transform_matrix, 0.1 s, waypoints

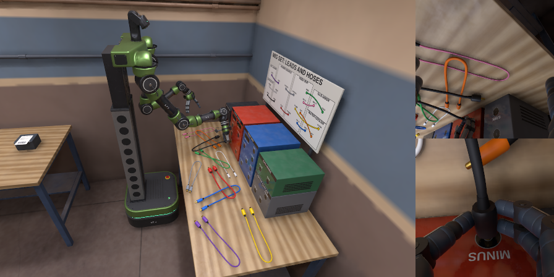R 643 -123 57, 18 0 -98, 0 100 0, 19, tips 0 -18 145, 12 18 146, -12 18 146. L 428 262 163, 22 -31 -93, 82 58 0, 126, tips 0 75 146, 12 -74 147, -12 -74 147. Base. Camera 164 -1505 1061, 19 81 -56, 98 -20 4
right matrix: -0.983 0.001 0.184 0.643 0.000 1.000 -0.002 -0.123 -0.184 -0.001 -0.983 0.057; gripper: 0.019; thumb: 0.000 -0.018 0.145; index: 0.012 0.018 0.146; middle: -0.012 0.018 0.146
left matrix: -0.535 0.817 0.216 0.428 0.757 0.577 -0.307 0.262 -0.375 0.000 -0.927 0.163; gripper: 0.126; thumb: 0.000 0.075 0.146; index: 0.012 -0.074 0.147; middle: -0.012 -0.074 0.147
base: 0.000 0.000 0.000

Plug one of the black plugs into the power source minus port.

right matrix: -0.982 -0.005 0.188 0.648 -0.006 1.000 -0.004 -0.122 -0.188 -0.005 -0.982 0.056; gripper: 0.004; thumb: 0.000 0.008 0.133; index: 0.012 -0.003 0.137; middle: -0.012 -0.001 0.138
left matrix: -0.539 0.815 0.214 0.429 0.754 0.580 -0.309 0.262 -0.376 -0.005 -0.927 0.163; gripper: 0.125
